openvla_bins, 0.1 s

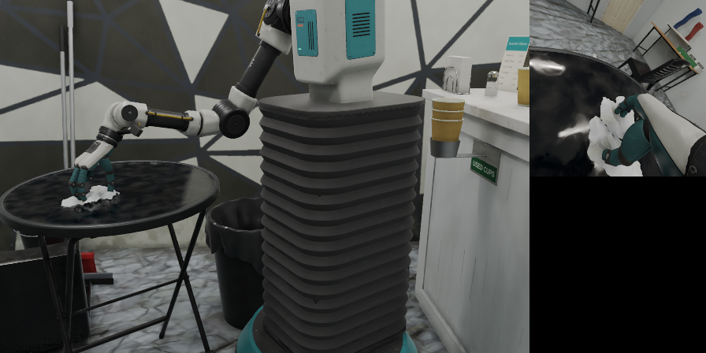R -460 43 1281, 0 96 28, -65 21 -73, 69, tips 15 3 124, 24 86 125, 7 88 125, -10 40 66, -21 39 60. Base. Camera 1119, -1 -96 -29

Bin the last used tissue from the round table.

128 128 128 128 128 128 150 128 129 128 128 126 128 128 127 128 128 128 128 128 128 128 128 128 128
